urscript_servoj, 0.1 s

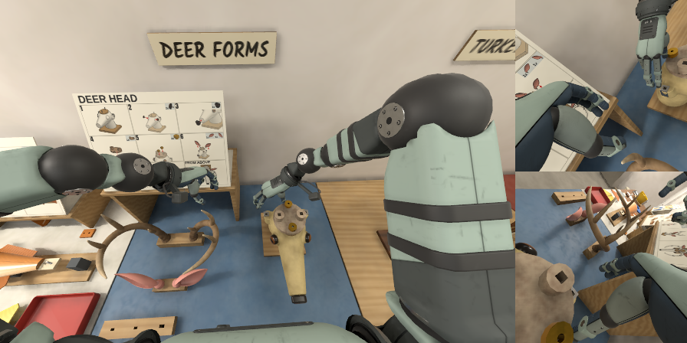R joints 136 -1 -1 106 -44 -26 -75, 437 -66 242, 0 0 -100, -11 99 0, 80, tips 8 -5 104, 20 87 105, 5 88 105, -8 34 55. L joints 148 52 50 134 40 -6 -25, 411 119 352, -11 -23 -97, -90 43 0, 41, tips 13 -13 105, 20 -66 105, 5 -66 105, -8 -34 55. Torso joints 838. Base. Head -3 48. Camera 133 -2 750, 66 -4 -75, -5 -100 0
servoj([2.3766, -0.0215, -0.0181, 1.8575, -0.7668, -0.4541, -1.3051]) # right
rq_move(2) # right
set_thumb([0.008, -0.005, 0.104]) # right
set_index([0.020, 0.087, 0.105]) # right
set_middle([0.005, 0.088, 0.105]) # right
set_ring([-0.008, 0.034, 0.055]) # right
servoj([2.5814, 0.9043, 0.8797, 2.3338, 0.7055, -0.1058, -0.4416]) # left
rq_move(126) # left
set_thumb([0.013, -0.013, 0.105]) # left
set_index([0.020, -0.066, 0.105]) # left
set_middle([0.005, -0.066, 0.105]) # left
set_ring([-0.008, -0.034, 0.055]) # left
set_torso([0.838])
set_base([0.000, 0.000, 0.0000])
set_head([-0.0539, 0.8415])

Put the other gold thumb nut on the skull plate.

servoj([2.3720, -0.0098, -0.0295, 1.8492, -0.7700, -0.4659, -1.3124]) # right
rq_move(0) # right
set_thumb([0.012, -0.011, 0.103]) # right
set_index([0.019, 0.087, 0.105]) # right
set_middle([0.005, 0.087, 0.106]) # right
servoj([2.5808, 0.9014, 0.8809, 2.3338, 0.7051, -0.1052, -0.4392]) # left
set_thumb([0.012, -0.012, 0.105]) # left
set_index([0.019, -0.066, 0.105]) # left
set_base([0.000, 0.000, -0.0003])
